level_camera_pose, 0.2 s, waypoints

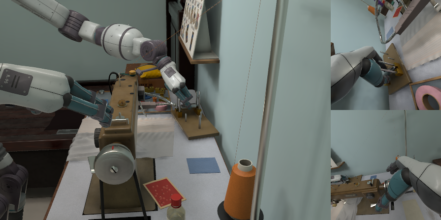R -185 241 537, 14 71 69, 98 0 -20, 119, tips 21 -14 152, 30 130 154, 6 130 155. L 76 487 1129, 49 87 7, -32 10 94, 4, tips 21 -41 153, 24 -76 155, 9 -55 79. Base. Camera 547, -1 41 91, 100 2 0
R454560384514571569598500480119t500500500i500500500m500500500 L519622532549587507468510594004t500500500i500500500m500500500 B500500500

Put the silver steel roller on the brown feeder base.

L519623532549587507468510594000t503480494i503519494
